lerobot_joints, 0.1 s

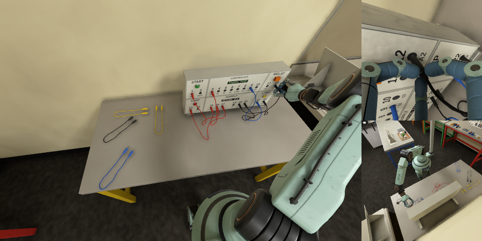R joints 53 55 76 89 49 68, 577 -475 205, 86 7 -50, -50 15 -85, 10, tips 0 -12 132, 13 6 133, -13 6 133. Torso joints 320. Base. Head -9 54. Camera 40 199 762, 58 -9 -81, -15 -99 0
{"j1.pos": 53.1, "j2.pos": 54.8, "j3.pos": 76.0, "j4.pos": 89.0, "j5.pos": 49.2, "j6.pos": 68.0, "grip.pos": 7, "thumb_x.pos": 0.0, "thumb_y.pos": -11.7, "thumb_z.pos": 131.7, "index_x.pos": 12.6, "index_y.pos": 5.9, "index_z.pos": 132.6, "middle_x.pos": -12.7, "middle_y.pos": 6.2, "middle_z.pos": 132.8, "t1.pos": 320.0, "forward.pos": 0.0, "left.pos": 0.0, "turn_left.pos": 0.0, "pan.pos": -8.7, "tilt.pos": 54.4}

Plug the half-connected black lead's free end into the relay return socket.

{"j1.pos": 53.2, "j2.pos": 54.8, "j3.pos": 76.6, "j4.pos": 89.3, "j5.pos": 49.3, "j6.pos": 67.2, "grip.pos": 3, "thumb_x.pos": 0.0, "thumb_y.pos": -10.2, "thumb_z.pos": 133.0, "index_x.pos": 8.0, "index_y.pos": 4.7, "index_z.pos": 132.9, "middle_x.pos": -7.8, "middle_y.pos": 4.7, "middle_z.pos": 132.7, "t1.pos": 320.0, "forward.pos": 0.0, "left.pos": 0.0, "turn_left.pos": 0.0, "pan.pos": -8.5, "tilt.pos": 54.3}
